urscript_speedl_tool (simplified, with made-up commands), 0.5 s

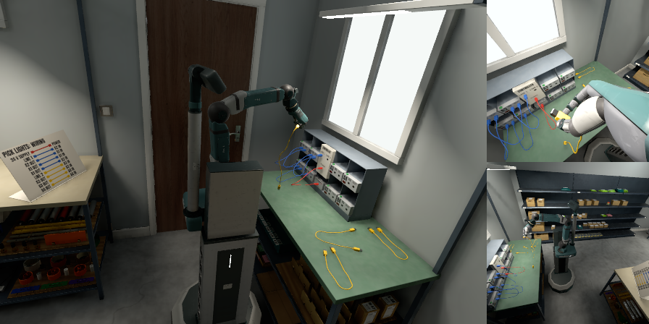R 341 394 1415, 7 72 69, 78 39 -49, 4, tips 16 34 124, 16 60 126, 7 45 63. Base. Camera 918, 4 41 91, 100 -10 0

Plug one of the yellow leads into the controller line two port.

speedl(in_tool([0.000, 0.000, 0.000, 0.00, 0.00, 0.00]), a=5)
rq_move(255)
set_thumb([0.000, 0.000, 0.000])
set_index([0.000, 0.000, 0.000])
set_middle([0.000, 0.000, 0.000])
set_base([0.000, 0.000, 0.000])
